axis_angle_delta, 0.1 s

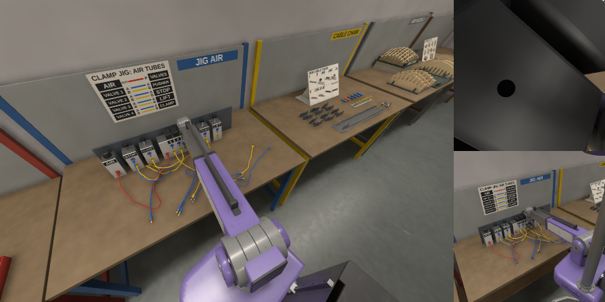R 767 -183 40, 16 51 -85, -16 -83 -53, 0, tips 18 38 103, 18 60 106, 7 32 70, -8 29 64, -17 31 56. Base. Camera 14 118 838, 52 -45 -73, -66 -75 0

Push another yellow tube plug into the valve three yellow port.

position: 0.5 0.0 0.0; rotation: 0.13 0.98 -0.16 2.5; gripper: 0.0; thumb: 0.3 1.4 -1.4; index: 0.3 -1.5 -0.8; middle: 0.0 0.0 0.0; ring: 0.0 -0.1 -0.1; little: 0.0 0.0 0.0
